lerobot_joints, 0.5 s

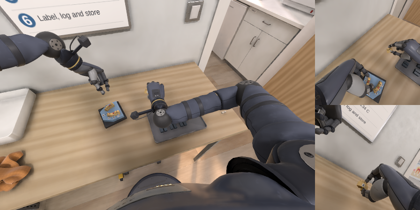R joints 62 35 -101 119 -23 -91 105, 547 -90 78, 68 0 -73, 73 -9 68, 10, tips 15 28 125, 16 62 125, 6 44 67, -10 41 60, -22 40 54. L joints 108 36 -118 87 123 -56 26, 535 109 150, -55 -20 -81, -81 39 45, 11, tips 15 -29 124, 15 -66 125, 7 -43 74, -10 -40 66, -21 -39 59. Torso joints 731. Base. Camera 121 -18 552, 56 -15 -81, -26 -97 0
{"right_j1.pos": 62.4, "right_j2.pos": 34.8, "right_j3.pos": -100.7, "right_j4.pos": 119.2, "right_j5.pos": -22.8, "right_j6.pos": -91.2, "right_j7.pos": 104.7, "right_grip.pos": 11, "right_thumb_x.pos": 14.9, "right_thumb_y.pos": 28.1, "right_thumb_z.pos": 124.9, "right_index_x.pos": 15.8, "right_index_y.pos": 62.3, "right_index_z.pos": 125.5, "right_middle_x.pos": 6.5, "right_middle_y.pos": 44.3, "right_middle_z.pos": 67.1, "right_ring_x.pos": -10.1, "right_ring_y.pos": 41.1, "right_ring_z.pos": 59.9, "right_little_x.pos": -21.7, "right_little_y.pos": 40.1, "right_little_z.pos": 54.4, "left_j1.pos": 108.3, "left_j2.pos": 35.6, "left_j3.pos": -118.2, "left_j4.pos": 87.1, "left_j5.pos": 123.3, "left_j6.pos": -56.3, "left_j7.pos": 25.9, "left_grip.pos": 11, "left_thumb_x.pos": 14.8, "left_thumb_y.pos": -28.6, "left_thumb_z.pos": 124.2, "left_index_x.pos": 14.9, "left_index_y.pos": -65.7, "left_index_z.pos": 125.1, "left_middle_x.pos": 6.7, "left_middle_y.pos": -42.9, "left_middle_z.pos": 73.7, "left_ring_x.pos": -9.8, "left_ring_y.pos": -40.4, "left_ring_z.pos": 65.8, "left_little_x.pos": -21.4, "left_little_y.pos": -38.8, "left_little_z.pos": 59.4, "t1.pos": 730.6, "forward.pos": 0.0, "left.pos": 0.0, "turn_left.pos": 0.0}

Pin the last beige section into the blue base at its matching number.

{"right_j1.pos": 61.5, "right_j2.pos": 34.1, "right_j3.pos": -101.5, "right_j4.pos": 119.6, "right_j5.pos": -25.5, "right_j6.pos": -93.7, "right_j7.pos": 104.5, "right_grip.pos": 0, "right_thumb_x.pos": 15.9, "right_thumb_y.pos": 34.1, "right_thumb_z.pos": 122.9, "right_index_x.pos": 15.8, "right_index_y.pos": 57.3, "right_index_z.pos": 124.5, "right_middle_x.pos": 6.5, "right_middle_y.pos": 44.3, "right_middle_z.pos": 67.5, "right_ring_x.pos": -10.0, "right_ring_y.pos": 41.7, "right_ring_z.pos": 60.3, "right_little_x.pos": -21.2, "right_little_y.pos": 40.2, "right_little_z.pos": 54.7, "left_j1.pos": 92.2, "left_j2.pos": 10.5, "left_j3.pos": -110.2, "left_j4.pos": 47.7, "left_j5.pos": 136.5, "left_j6.pos": -71.4, "left_j7.pos": 29.9, "left_grip.pos": 11, "left_thumb_x.pos": 14.7, "left_thumb_y.pos": -28.7, "left_thumb_z.pos": 124.2, "left_index_x.pos": 14.7, "left_index_y.pos": -65.3, "left_index_z.pos": 125.0, "left_middle_x.pos": 5.8, "left_middle_y.pos": -43.3, "left_middle_z.pos": 73.2, "left_ring_x.pos": -9.8, "left_ring_y.pos": -40.4, "left_ring_z.pos": 65.9, "left_little_x.pos": -21.2, "left_little_y.pos": -38.8, "left_little_z.pos": 59.5, "t1.pos": 730.9, "forward.pos": 0.0, "left.pos": 0.0, "turn_left.pos": 0.0}
